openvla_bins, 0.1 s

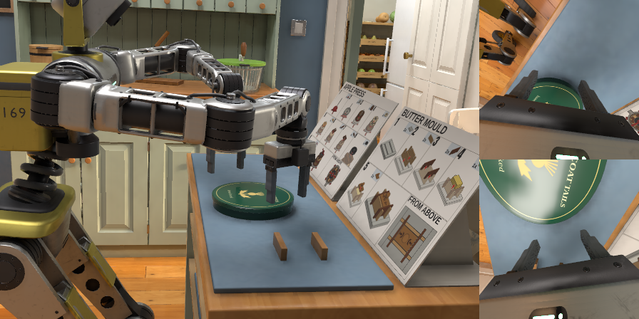R 105 78 1217, -5 96 27, 82 -11 56, 80. L -36 17 1411, -5 96 26, 82 -11 56, 80. Base. Camera 471, 5 -96 -26

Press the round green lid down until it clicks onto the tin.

131 117 122 128 128 128 185 126 116 128 128 128 128 186 128 128 128
